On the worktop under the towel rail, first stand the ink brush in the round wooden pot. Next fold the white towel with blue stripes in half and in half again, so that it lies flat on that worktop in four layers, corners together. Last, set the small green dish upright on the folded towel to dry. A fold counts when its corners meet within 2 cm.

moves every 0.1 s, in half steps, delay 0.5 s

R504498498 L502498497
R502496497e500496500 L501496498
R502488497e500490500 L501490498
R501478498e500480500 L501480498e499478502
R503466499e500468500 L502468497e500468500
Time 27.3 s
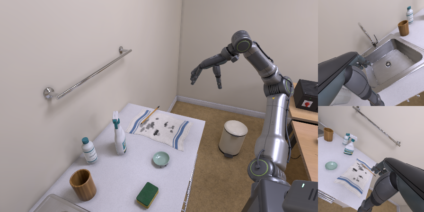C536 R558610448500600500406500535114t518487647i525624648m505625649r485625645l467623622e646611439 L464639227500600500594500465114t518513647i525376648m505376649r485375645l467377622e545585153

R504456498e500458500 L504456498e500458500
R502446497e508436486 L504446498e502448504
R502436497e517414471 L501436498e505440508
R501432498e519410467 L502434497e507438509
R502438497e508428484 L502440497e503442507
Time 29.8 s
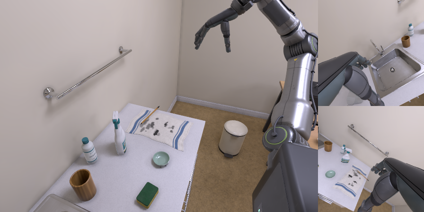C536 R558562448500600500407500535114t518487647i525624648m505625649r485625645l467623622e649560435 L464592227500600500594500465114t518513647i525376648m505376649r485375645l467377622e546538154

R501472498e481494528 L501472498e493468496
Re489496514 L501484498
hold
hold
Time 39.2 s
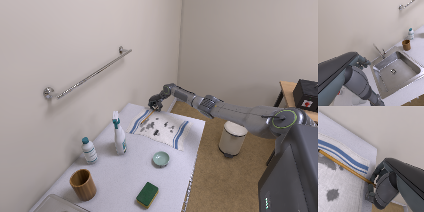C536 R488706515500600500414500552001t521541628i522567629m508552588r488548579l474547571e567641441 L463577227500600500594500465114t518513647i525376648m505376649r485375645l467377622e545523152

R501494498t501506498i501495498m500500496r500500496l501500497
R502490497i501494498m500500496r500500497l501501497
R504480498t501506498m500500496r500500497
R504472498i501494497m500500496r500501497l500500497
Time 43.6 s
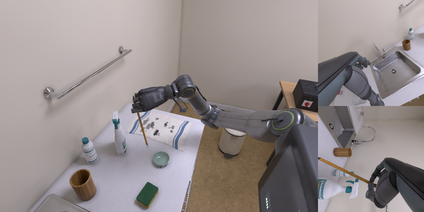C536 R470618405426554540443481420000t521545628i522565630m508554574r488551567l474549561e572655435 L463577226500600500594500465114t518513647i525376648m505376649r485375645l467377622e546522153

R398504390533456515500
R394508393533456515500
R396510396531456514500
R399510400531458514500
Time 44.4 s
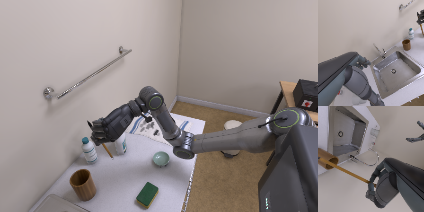C536 R436613361405528511492514401000t521545628i522565630m508554574r488551567l474549561e530661390 L463577226500600500594500465114t518513647i525376648m505376649r485375645l467377622e546522152

R462520477505494503500
R477514491
R490508501
R498502503
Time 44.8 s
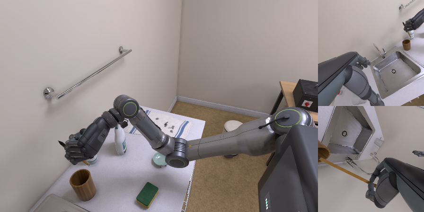C536 R419615344402521495512530405000t521545628i522565630m508554574r488551567l474549561e520656375 L463577226500600500594500465114t518513647i525376648m505376649r485375645l467377622e546522152

hold
Rt501505498
hold
hold
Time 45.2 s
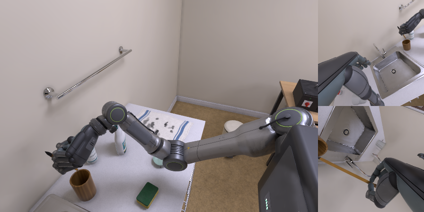C536 R412618339402520491515534407000t521545628i522565630m508554574r488551567l474549561e517653370 L463577226500600500594500465114t518513647i525376648m505376649r485375645l467377622e546522153

hold
hold
R504500505
R506500506i501492495
hold
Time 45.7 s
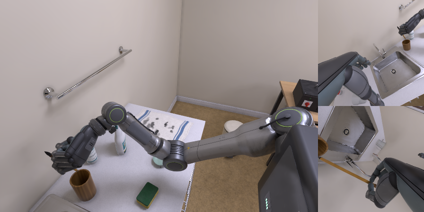C536 R411619339402519491515534407000t521544628i522565630m508554574r488551567l474549561e517653370 L463577226500600500594500465114t518513647i525376648m505376649r485375645l467377622e546522152

hold
hold
R507504497
R509514493
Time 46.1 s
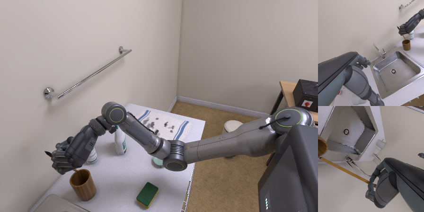C536 R411619339402520491515534407000t521544628i522565630m508554574r488551567l474549561e517653370 L463577226500600500594500465114t518513647i525376648m505376649r485375645l467377622e546522152

R511532490
R511550493
R508568502
R503580514
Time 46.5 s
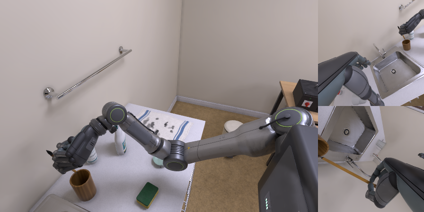C536 R411619340402520491515534407000t521544628i522564630m508554574r488551567l474549561e517653370 L463577226500600500594500465114t518513647i525376648m505376649r485375645l467377622e546522152

R499586521
R501588522
R502586520
R501580517
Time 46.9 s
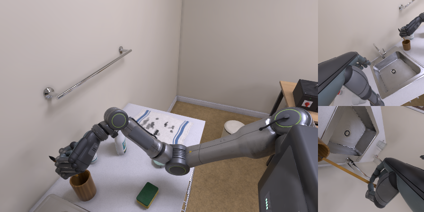C536 R413626338402520491515534407000t521544628i522564630m508554574r488551567l474549561e519657367 L463577226500600500594500465114t518513647i525376648m505376649r485375645l467377622e546522152

R502564513
R502552508
R502536504
R503522502
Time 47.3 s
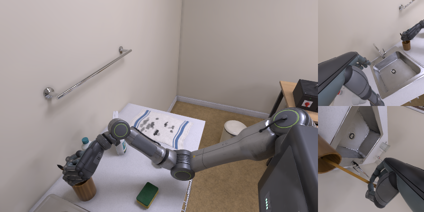C536 R412641341402520492515534407000t521544628i522564630m508554574r488551567l474549561e525665366 L463577226500600500594500465114t518513647i525376648m505376649r485375645l467377622e546522153

hold
R503502502
R503500502
hold
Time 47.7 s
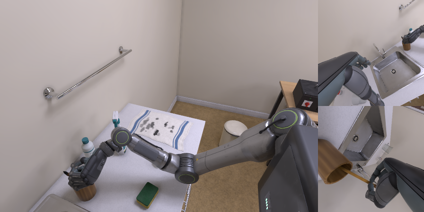C536 R412653343402519491515534407000t521544628i522564630m508554574r488551567l474549561e530670366 L463577226500600500594500465114t518513647i525376648m505376649r485375645l467377622e546522152

hold
Rt500503499i501496498
Rt501500500i500499500
Rt500499500i500501500
hold
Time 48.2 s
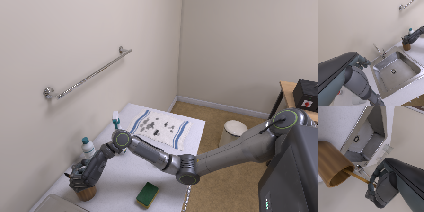C536 R412655343402519491515534407000t521544628i522564630m508554574r488551567l474549561e531672365 L463577226500600500594500465114t518513647i525376648m505376649r485375645l467377622e546522152

Rt500499500i500502500
Rt500498500i500502500m500500501r500500501
Rt500495500i499507500m500499506r500500504l501498504
Rt500492500i499509500m500499507r500499505l500498504
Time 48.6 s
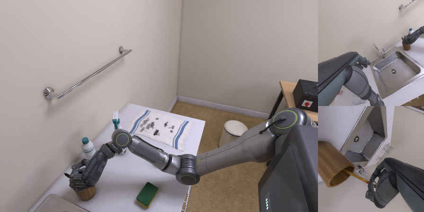C536 R412655343402520491515534407000t521544628i522565630m508554574r488551567l474549561e531672365 L463577226500600500594500465114t518513647i525376648m505376649r485375645l467377622e546522153

Rt499490500i498511500m500500507r500498504l501498507
Rt499491499i499511499m500500507r500496505
Rt498489500i498511500m500499506r500497505l501499505
Rt498490503i499511501m500499505r500498504l500500502
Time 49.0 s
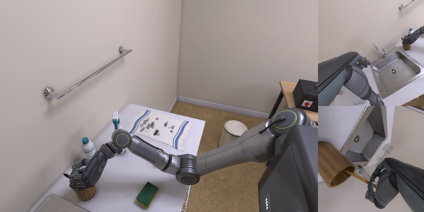C536 R412655343402520491515534407000t521542628i522567630m508554574r488551567l474549561e531672365 L463577226500600500594500465114t518513647i525376648m505376649r485375645l467377622e546522153

Rt497490507i498509505l500500502
Rt498494505r500500502
Rr500501502
hold
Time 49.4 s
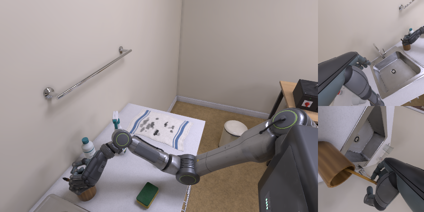C536 R412655343402520491515534407016t521532628i520579630m508553583r488549573l475547568e531672365 L463577226500600500594500465114t518513647i525376648m505376649r485375645l467377622e546522152

hold
hold
R509496501t501500499
R518494501
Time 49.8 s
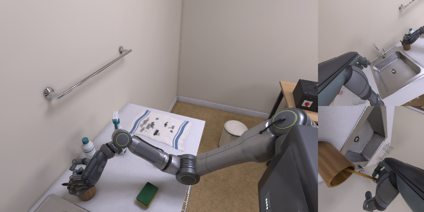C536 R412655343402520491515534407033t518520634i518591634m508552588r488547577l474547570e531672365 L463577226500600500594500465114t518513647i525376648m505376649r485375645l467377622e546522152

R533488503
R547482507
R566470511
R580462518498502499500
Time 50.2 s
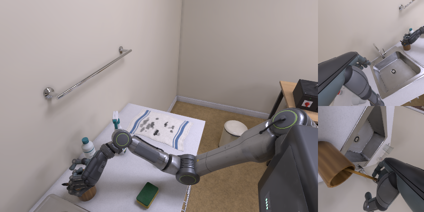C536 R412655343402520491515534407034t518520634i518591634m508552588r488548578l475547571e531672365 L463577226500600500594500465114t518513647i525376648m505376649r485375645l467377622e546522152

R594452533495506497500
R602446552491512495500
R605442574486516492500
R603442592483522490500
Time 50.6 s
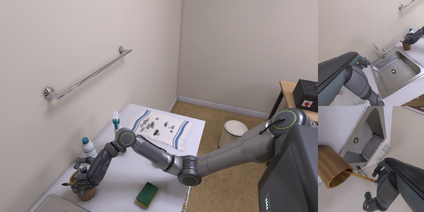C536 R418653344402519492515534407034t519520633i518591634m508552588r488548578l475547571e533674365 L463577226500600500594500465114t518513647i525376648m505376649r485375645l467377622e546522152

R601444607479526488500
R599450615476528486500
R591466622474532485500
R581484625470536484500
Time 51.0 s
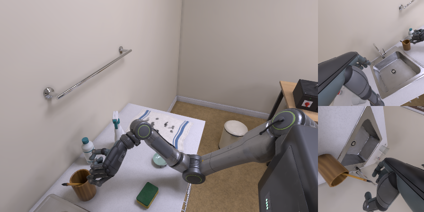C536 R434645350402521495511530405034t519520633i518591634m508552588r488548578l475547571e540678370 L463577226500600500593500465114t518513647i525376648m505376649r485375645l467377622e546522152

R569508630468542483500
R562528635465546481500
R553544638464548478500
R546554642462550477500
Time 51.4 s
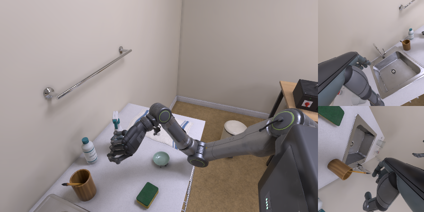C536 R451636369405529507498518402034t519520633i518591634m508552588r488548578l475547571e549678391 L463577226500600500594500465114t518513647i525376648m505376649r485375645l467377622e546523152

R543560642460550476500
R543560642459552478500
R542560644462552477500
R541560643462552477500
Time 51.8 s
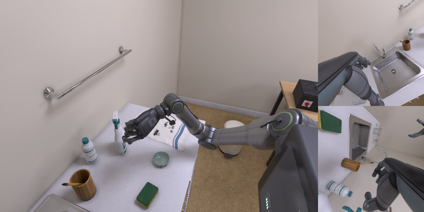C536 R461638389411541521478502403034t519520633i518591634m508552588r488548578l475547571e566674415 L463577226500600500594500465114t518513647i525376648m505376649r485375645l467377622e545523152

R535560637462552477500
R527560630462552477500
R509560615462552477500
R487560597460552476500
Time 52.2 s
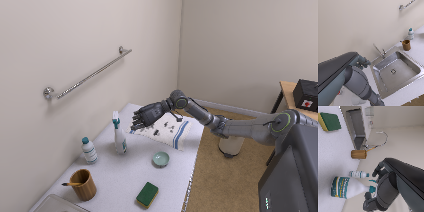C536 R470650418430562534446484418034t519520633i518591634m508552588r488548578l475547571e585668429 L463577227500600500594500465114t518513647i525376648m505376649r485375645l467377622e545523152

R458560575460554476500
R437562555462554475500
R420560541462554475500
R412560531462552475500
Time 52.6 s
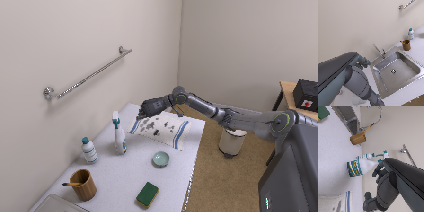C536 R477662442451580536421477443034t519519633i518591634m508552588r488548578l475547571e596662437 L464577227500600500594500465114t518513647i525376648m505376649r485375645l467377622e545523152

R410560526462550477500
R414562523466546480500
R423562519473538484500
R433560514480530486500
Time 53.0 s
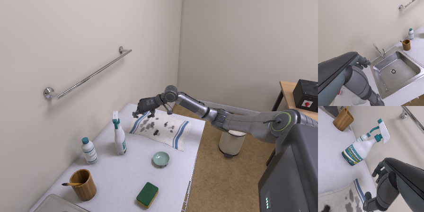C536 R470674455475593526405480477034t519519633i518591634m508552588r488548578l475547571e586661435 L463577227500600500594500465114t518513647i525376648m505376649r485375645l467377622e546522152

R448556506489518491500
R461546503493510496500
R475534499498504499500
R483522497
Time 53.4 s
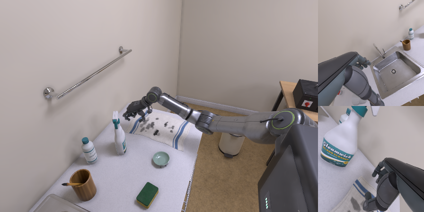C536 R456686460494600508401493510034t519519633i518591634m508552588r488548578l475547571e563658428 L463577227500600500594500465114t518513647i525376648m505376649r485375645l467377622e545523152

R492512498
hold
hold
hold
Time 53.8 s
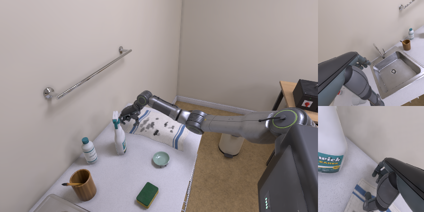C536 R448696462500600499402500522034t519519633i518591634m508552588r488548578l475547571e549653423 L463577226500600500594500465114t518513647i525376648m505376649r485375645l467377622e546523152

hold
R501498498
R500498496
hold
hold
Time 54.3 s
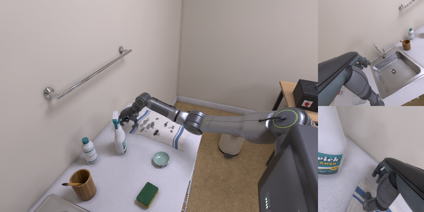C536 R446698462500600500402500522034t519519633i518591634m508552588r488548578l475547571e547652421 L463577226500600500594500465114t518513647i525376648m505376649r485375645l467377622e545523152

hold
R501504498500504500500t500502497i500499497
R501512498500508500500t500503498i500499499
R501522498500510500500t500506499i501495499m500500499r500500499l500500499
R501528498500512500500t500501499i500499498m500500501r500500501l501500500
R501530498500510500500t500501500i500499500r500500501
R500528500502508501500t501505499i501494498m500500498r500500498l500500499
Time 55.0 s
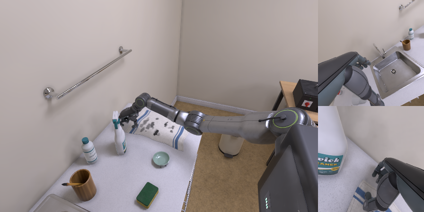C536 R445698461500600500402500522034t519519633i518591634m508552588r488548578l475547571e547653421 L463577227500600500594500465114t518513647i525376648m505376649r485375645l467377622e546523152

R502520501t500499499i500500498m499500500r499500500l500500501
R503514499t500500499i500500499l500499500
R503506499500500500500t500498498i500503499r500500501l500500501
hold
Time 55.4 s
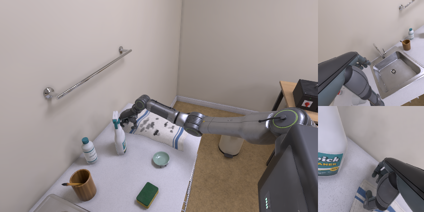C536 R445701461500600500404500527028t519524631i519588632m508552588r488548578l475547570e546654419 L463577227500600500594500465114t518513647i525376648m505376649r485375645l467377622e546523152

Rt501498499i500501499
hold
hold
Rt500501500i500499500
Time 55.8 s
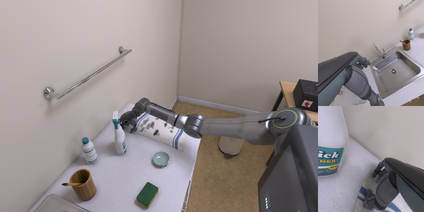C536 R445705461500600500405500530026t519525629i519587630m507552588r488547578l475546571e546655418 L463577226500600500594500465114t518513647i525376648m505376649r485375645l467377622e546523152

Rt500504501i500496501
hold
Rt500504501i500496501
Rt501503500i501495500
